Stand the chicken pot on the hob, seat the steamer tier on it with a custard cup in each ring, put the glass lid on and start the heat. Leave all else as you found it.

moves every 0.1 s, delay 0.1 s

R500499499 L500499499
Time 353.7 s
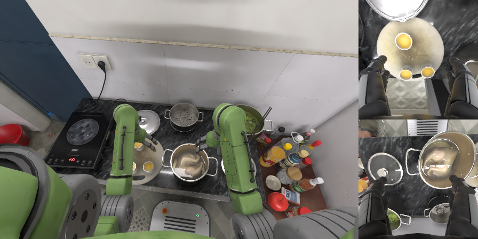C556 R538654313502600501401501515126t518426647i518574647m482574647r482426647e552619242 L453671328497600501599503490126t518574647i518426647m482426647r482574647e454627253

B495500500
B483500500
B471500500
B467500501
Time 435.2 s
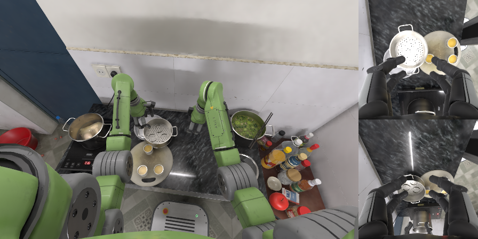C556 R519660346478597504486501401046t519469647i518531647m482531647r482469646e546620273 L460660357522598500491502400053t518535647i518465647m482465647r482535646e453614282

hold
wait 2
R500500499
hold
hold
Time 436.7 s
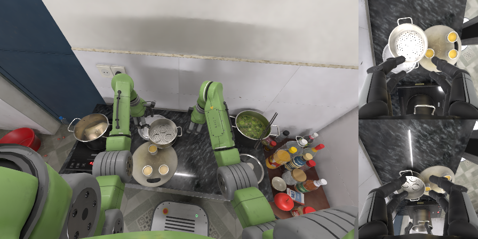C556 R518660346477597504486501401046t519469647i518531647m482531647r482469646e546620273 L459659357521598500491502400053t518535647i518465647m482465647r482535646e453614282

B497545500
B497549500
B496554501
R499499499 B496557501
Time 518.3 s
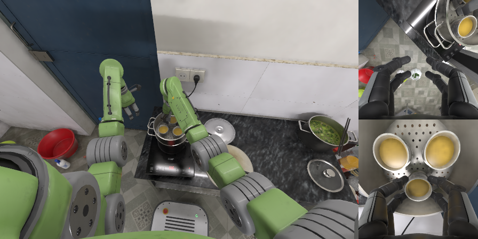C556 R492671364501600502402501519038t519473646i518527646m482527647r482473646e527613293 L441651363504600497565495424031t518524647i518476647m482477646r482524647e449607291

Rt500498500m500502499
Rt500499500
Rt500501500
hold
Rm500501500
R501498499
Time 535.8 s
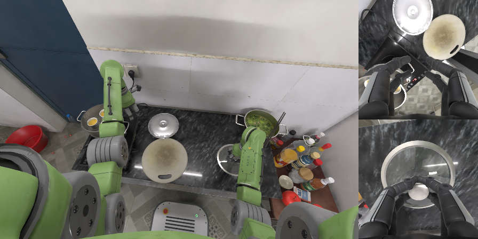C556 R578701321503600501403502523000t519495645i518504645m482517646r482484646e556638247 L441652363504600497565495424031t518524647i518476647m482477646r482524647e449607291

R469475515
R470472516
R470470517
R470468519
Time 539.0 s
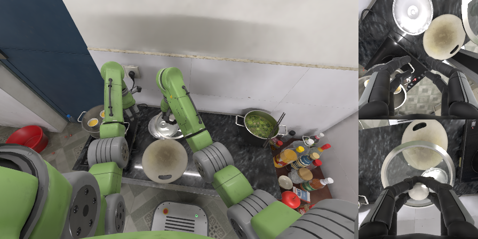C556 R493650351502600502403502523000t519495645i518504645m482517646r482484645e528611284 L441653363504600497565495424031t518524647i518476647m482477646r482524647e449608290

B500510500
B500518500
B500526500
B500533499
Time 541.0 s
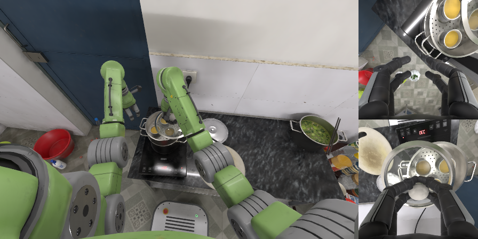C556 R494649351502600502403502523000t519495645i518504645m482517646r482484645e531611284 L442653362504600497565495424031t518524647i518476647m482477646r482524647e452608290

B500519500
Rr500534481 B500512500
hold
hold
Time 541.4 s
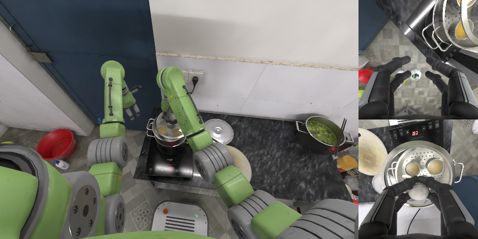C556 R494649351503600502403502523000t519495645i518504645m482517646r482484645e530611284 L442653362505600497565495424031t518524647i518476647m482477646r482524647e451608290

hold
hold
hold
L498500499
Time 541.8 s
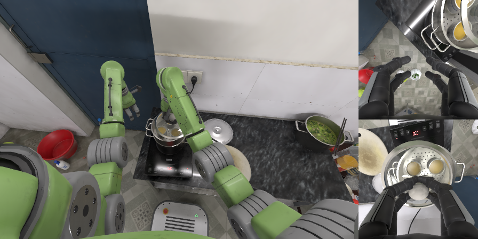C556 R493649351502600502403502523000t519495645i518504645m482517646r482484645e527611284 L441653363504600497565495424031t518524647i518476647m482477646r482524647e448608290

hold
hold
hold
R502498498
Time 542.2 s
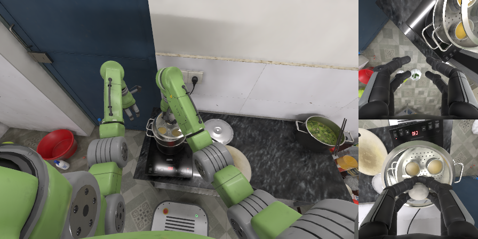C556 R493649351502600502403502523000t519495645i518504645m482517646r482484645e528611284 L441653363504600497565495424031t518524647i518476647m482477646r482524647e450608290

R499498499
R496499499
R493501500501500500500
R493503500501500501500
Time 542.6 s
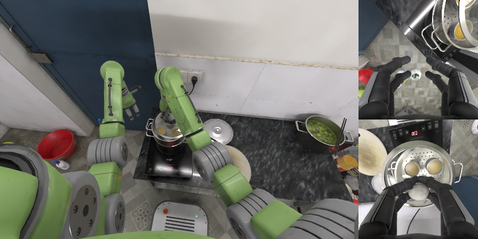C556 R492650351502600502403502523000t519495645i518504645m482517646r482484645e527611285 L441653363504600497565495424031t518524647i518476647m482477646r482524647e449608290

R494503500501500501500
R495503500
R497505500
R498506499
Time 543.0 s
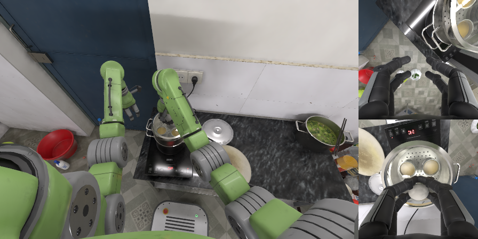C556 R489652352502600502403501523000t519495645i518504645m482517646r482484645e526612285 L441653363504600497565495424031t518524647i518476647m482477646r482524647e449608290

R499504499
R500503498
R501501498
R501500498
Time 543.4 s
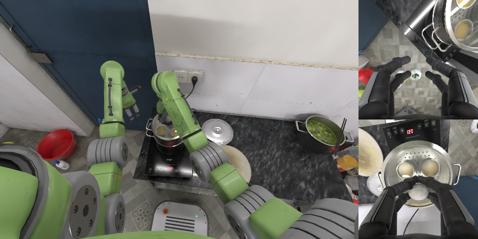C556 R488655352502600502403501523000t519495645i518504645m482517646r482484645e526613285 L441653363504600497565495424031t518524647i518476647m482477646r482524647e449608290

hold
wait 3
R502498499
R503498498
R502498498
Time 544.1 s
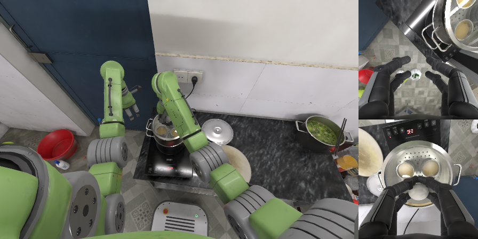C556 R489655352502600503403501523000t519495645i518504645m482517646r482484645e526614285 L441653363504600497565495424031t518524647i518476647m482477646r482524647e449608290

hold
hold
R501497499 L501497498
R501498499
R501500498501500501500
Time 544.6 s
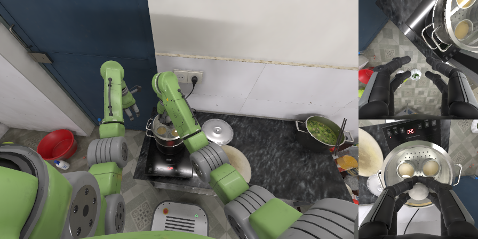C556 R489655352502600503403501523000t519495645i518504645m482517646r482484645e526614285 L441653362504600497565495424031t518524647i518476647m482477646r482524647e449608290

R501503498
R501504498
R501503499
R501502498
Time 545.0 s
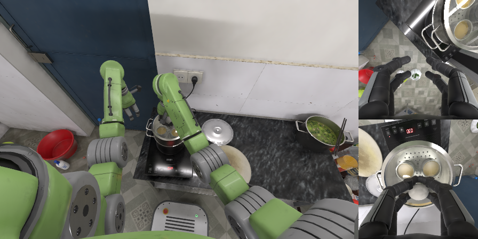C556 R489656352501600503403500523000t519495645i518504645m482517646r482484645e526615285 L441652362504600497565495424031t518524647i518476647m482477646r482524647e449608290

R501501498
R501500498
hold
L501498499
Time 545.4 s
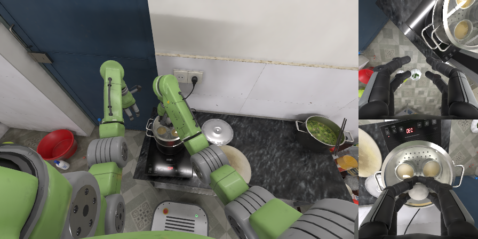C556 R489658352501600503403500523000t519495645i518504645m482517646r482484645e526616284 L441652363504600497565495424031t518524647i518476647m482477646r482524647e449608290

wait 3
R501499498
R501500498
hold
R501499499
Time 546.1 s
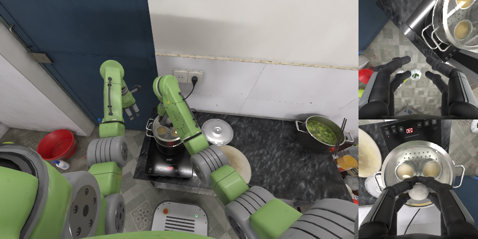C556 R489658352501600503403500523000t519495645i518504645m482517646r482484645e526616284 L441652363504600497565495424031t518524647i518476647m482477646r482524647e449608290

L501499498
hold
hold
R501500499r500533481
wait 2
R502501499t500521487i500471481m500468482r500529485
Rt500509495i500487493m500485494r500513495
Rt500499500i500500501m500500501r500500501
Rt500499500i500501500m500501500r500499500
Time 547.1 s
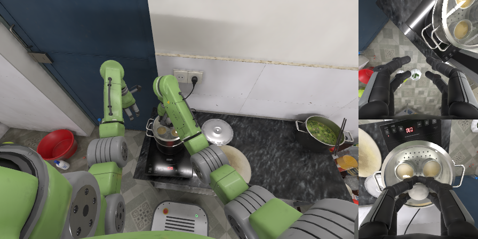C556 R489658352501600503403500523000t519494646i518504645m482517646r482484646e526616285 L441652363504600497565495424031t518524647i518476647m482477646r482524647e449608291

Rt500499500i500502500m500501500r500498500
Rt500499499i500503500m500501499r500498499
Rt500496499i500506500m500504499r500496499
Rt500487500i500518501m500511499r500489500
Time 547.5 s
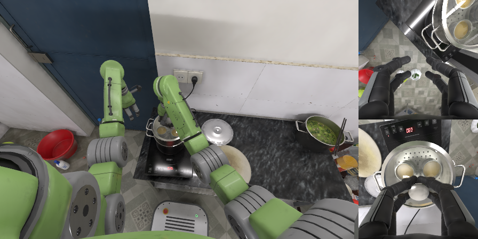C556 R489658352501600503403500523000t519491646i518506645m482520646r482481646e526616285 L441652363504600497565495424031t518524647i518476647m482477646r482524647e449608291

Rt500482501i500528501m500519500r500484501
Rt499479501i500533500m500521500r500481501
Rt499480501i500522501m500519501r500481501
Ri500510500m500509500r500488500
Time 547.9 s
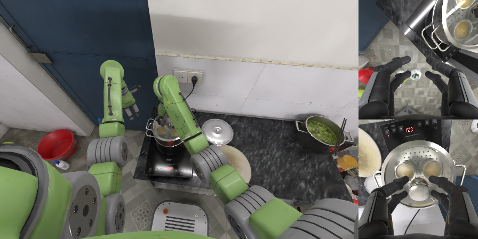C556 R489659352501600503403500523048t519471646i518534646m482539646r482464647e526616284 L441652363504600497565495424031t518524647i518476647m482477646r482524647e449608290

Rt500493500i500502501m500502500r500495500
Rm500497500r500501500
Rm500496501r500503500
Rm500496500r500504500
Rm500497500
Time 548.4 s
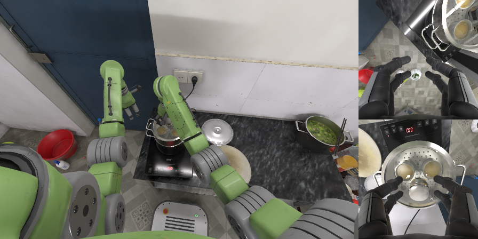C556 R489659352501600503403500523063t518461647i518540647m482543647r482457647e526616284 L441652363504600497565495424031t518524647i518476647m482477646r482524647e449608291

hold
R501499498
Rm500499500
hold
R501496499
R501492499
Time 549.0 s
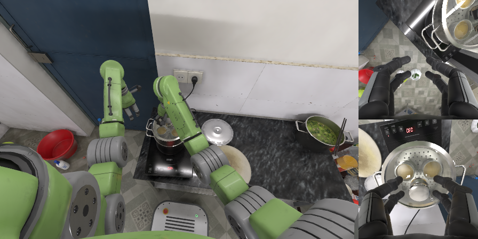C556 R489659352501600503403500523063t518461647i518540647m482540647r482460647e526616284 L441652363504600497565495424031t518524647i518476647m482477646r482524647e449608291

R501488499
R500486498
R500485499
R501484499
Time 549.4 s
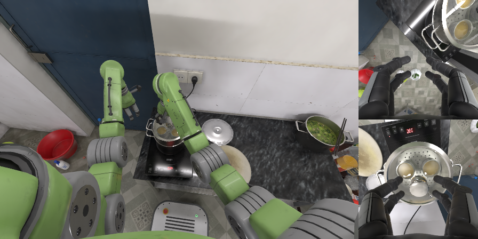C556 R489654352501600503403500523063t518461647i518540647m482540647r482460647e526614285 L441652363504600497565495424031t518524647i518476647m482477646r482524647e449608290

R501486499
R501490499
R500493498
hold
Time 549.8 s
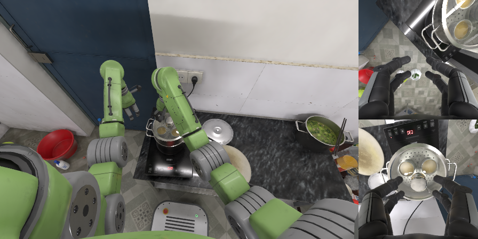C556 R488649352501600503403500523063t518461647i518540647m482540647r482460647e526611286 L441652363504600497565495424031t518524647i518476647m482477646r482524647e449608291

hold
hold
R508502496500499500500 L501502499
R515502493499497500500
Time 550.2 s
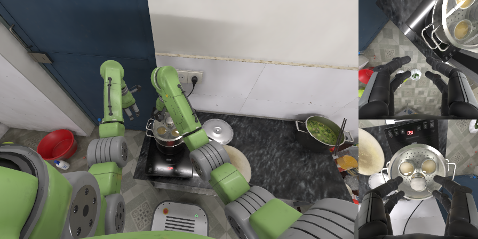C556 R488648352501600503403500523063t518461647i518540647m482540647r482460647e526611286 L441652363504600497565495424031t518524647i518476647m482477646r482524647e449608291

R521501489499496500500e512498491
R523499487499496500500
R526500484499495499500e515494484 L501498498
R527501481499495499500e517492480
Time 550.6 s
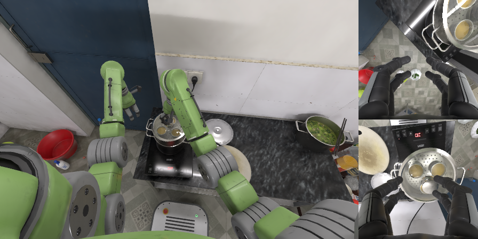C556 R497649347501600502402500518063t518461647i518540647m482540647r482460647e530611281 L441653363504600497565495424031t518524647i518476647m482477646r482524647e449608290

R530503475499495499500
R532504470499495499500
R532505466499495499500
R530507464499495500500
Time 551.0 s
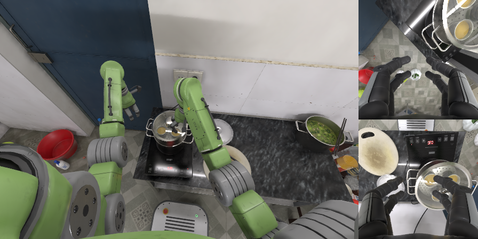C556 R509650337501600502401501510063t518461647i518540647m482540647r482460647e538611270 L441653363504600497565495424031t518524647i518476647m482477646r482524647e449608291

R521511464499495500500
R510515465499495499500
R500523467499494499500
R496531468499493499500e509516473
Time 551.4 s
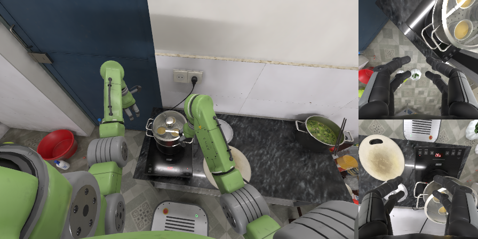C556 R516656322501600502400501502063t518461647i518540647m482540647r482460647e545615255 L441653363504600497565495424031t518524647i518476647m482477646r482524647e449608291

R495538470499493500500
R496542473500494500500
R498542480500494500500
R498540485500495500500
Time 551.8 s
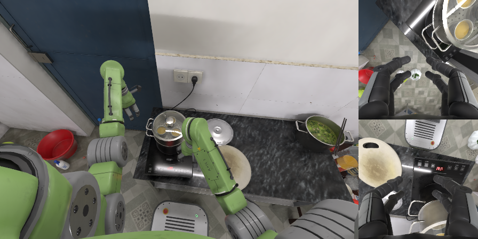C556 R514672310502600502400502492063t518461647i518540647m482540647r482460647e549624244 L441652363504600497565495424031t518524647i518476647m482477646r482524647e449608291

R496538489500496501500
R493536492500497501500
R490533495
R489531497501498500500
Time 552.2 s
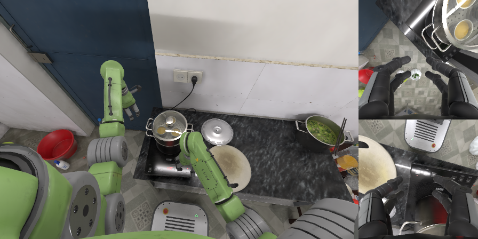C556 R512688306501600501401501487063t518461647i518540647m482540647r482460647e551630240 L441652363504600497565495424031t518524647i518476647m482477646r482524647e449608291

R489528497501498500500
R489524498500498501500
R491520499500498501500
R494516500
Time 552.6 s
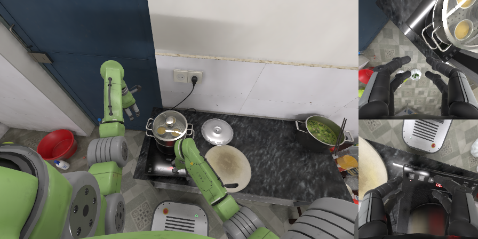C556 R507700306501600501401501484063t518461647i518540647m482540647r482460647e550634241 L441652363504600497565495424031t518524647i518476647m482477646r482524647e449608291

R497509500
hold
hold
hold
hold
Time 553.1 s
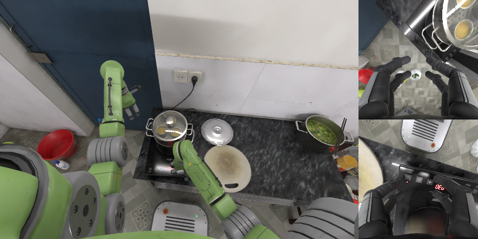C556 R505704306501600501401501483063t518461647i518540647m482540647r482460647e549635242 L441653363504600497565495424031t518524647i518476647m482477646r482524647e449608291

R501499499
R501498500
R500497500
hold
hold
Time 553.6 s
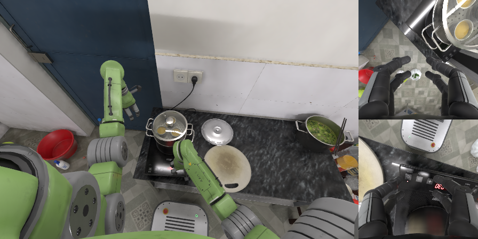C556 R505703306501600501401501483063t518461647i518540647m482540647r482460647e549635242 L441653363504600497565495424031t518524647i518476647m482477646r482524647e449608291

R501500499
R501499499 L501498498
Rt500505502i500496502m500496502r500504502
Rt500529504i500488506m500488506r500512506
Rt500552500i500478508m500478508r500523508
Rt500566487i500476507m500476507r500524507
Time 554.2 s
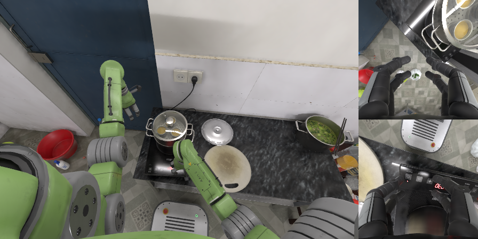C556 R505703306501600501401501483053t518468649i518537649m482537649r482463649e549635242 L441652363504600497565495424031t518524647i518476647m482477646r482524647e449608291

Rt500552481i500478503m500478503r500522503
Rt500530484
Rt500519488i500478497
Rt498509495i500478495m500494497r500507496
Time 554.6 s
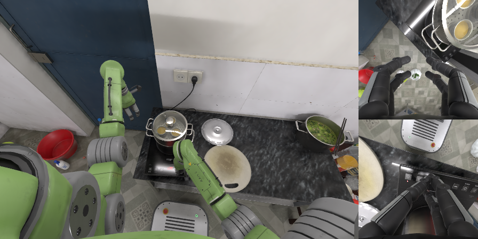C556 R505703306501600501401501483000t518521645i518530658m482513656r482487656e549635242 L441652363504600497565495424031t518524647i518476647m482477646r482524647e449608291

Rt494502498i500470483m500493487r500508487
Rt488488502i500475466m500495469r500505469
Rt486482502i500484456m500503461r500497461
Rt489485501i500484459m500504467r500496467
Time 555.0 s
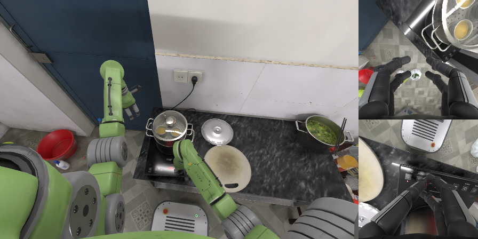C556 R505703306501600501401501483000t513518646i518524651m482506645r482494645e549635242 L441652363504600497565495424031t518524647i518476647m482477646r482524647e449608291

Rt496494500m500503478r500496481
Rt497496499i500504495m500502493r500496491
Ri500503497m500502496r500497495
R500501499m500502498e500507500 L500500499
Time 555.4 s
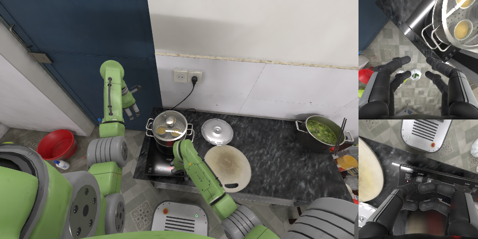C556 R505703306501600501401501483000t502503647i518509611m482509610r482491611e549635242 L441652363504600497565495424031t518524647i518476647m482477646r482524647e449608291

R500508500i500501497
R501515501
R501517501
R501517499
